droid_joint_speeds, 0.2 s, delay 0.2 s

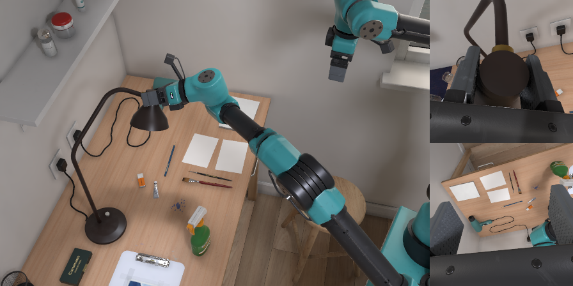R joints -43 12 71 -15 110 30, 431 -124 690, 0 0 -100, -17 99 0, 94. L joints -21 52 58 -97 51 57, 903 99 530, 86 43 -28, 22 -81 -55, 44. Camera 191 852 1551, 35 -53 -77, -86 -51 -3

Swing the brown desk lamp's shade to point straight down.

[0.00, 0.00, 0.00, 0.00, 0.00, 0.00, 0.00, 0.00, 0.00, 0.00, 0.03, -0.01, 0.01, 0.60]
